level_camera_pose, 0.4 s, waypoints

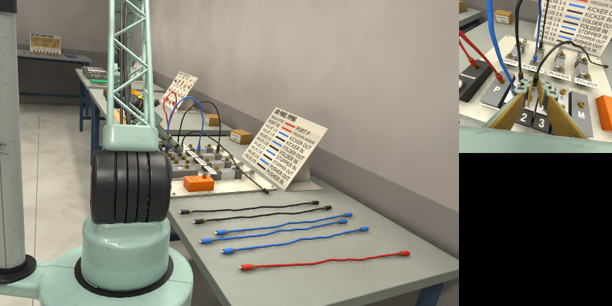R -170 442 1461, 61 66 44, 59 0 -81, 13. Base. Camera 534, 4 29 96, 99 -13 0
R458611615561566544559500419013 B500500500

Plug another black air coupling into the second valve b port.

R457613615561566544559500419000
